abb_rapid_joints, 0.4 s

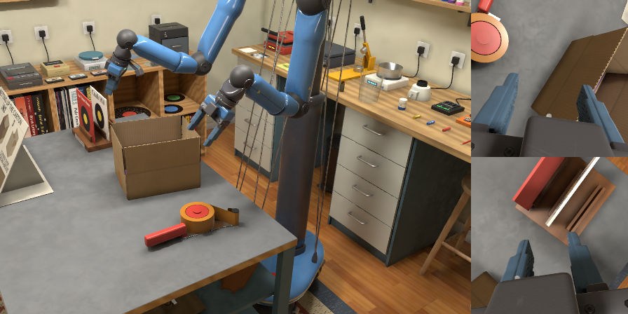R joints 3 23 97 -19 -104 31, 600 -317 256, 24 -33 -92, -67 -74 9, 42. L joints 12 1 127 19 -96 15, 509 235 271, 53 -21 -82, 23 -90 38, 70. Torso joints 845. Base. Camera 1163 1430 931, -49 -73 -48, -84 54 3
T_ROB_R: MoveAbsJ [3.5,22.7,97.3,-18.6,-103.6,30.6], vmax, fine, tool0;
T_ROB_R: g_MoveTo 41.7;
T_ROB_L: MoveAbsJ [12.1,0.6,126.6,18.5,-96.5,15.1], vmax, fine, tool0;
T_ROB_L: g_MoveTo 69.7;
Set_torso [844.9];
Set_base [0.0,0.0,0.0];

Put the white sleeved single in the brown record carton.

T_ROB_R: MoveAbsJ [11.1,28.9,87.6,-19.9,-103.3,49.2], vmax, fine, tool0;
Set_base [-0.1,0.1,0.0];
